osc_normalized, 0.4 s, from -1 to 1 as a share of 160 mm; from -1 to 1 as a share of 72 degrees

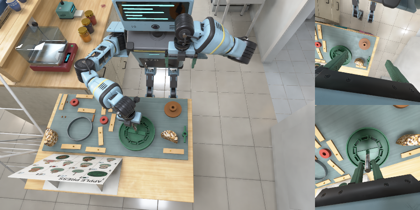R 569 -107 173, -1 -1 -100, 14 99 -1, 25. L 344 123 396, 0 0 -100, 0 100 0, 110. Base. Camera 893 87 1051, -45 -7 -89, -8 100 -4

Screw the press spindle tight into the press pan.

[0.001, -0.001, -0.003, 0.001, 0.000, -0.427, 1.00, 0.000, 0.000, 0.000, 0.000, 0.000, 0.000, -1.00, 0.000, 0.000, 0.000]
